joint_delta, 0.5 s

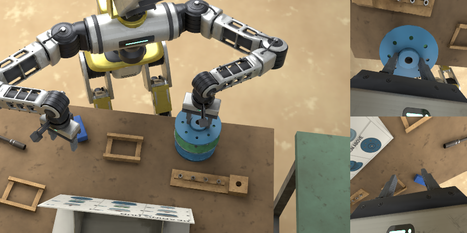R joints 88 68 -65 117 -79 111 -83, 363 -294 961, 0 0 -100, -72 -70 0, 65. L joints 98 40 -82 111 101 -101 44, 390 134 943, 0 0 -100, -49 -87 0, 53. Torso joints 304. Base. Camera 1249 -288 2466, -50 20 -84, 28 96 6

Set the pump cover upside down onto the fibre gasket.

R500501500501500499500500 L489503496507489508501490 B500500500
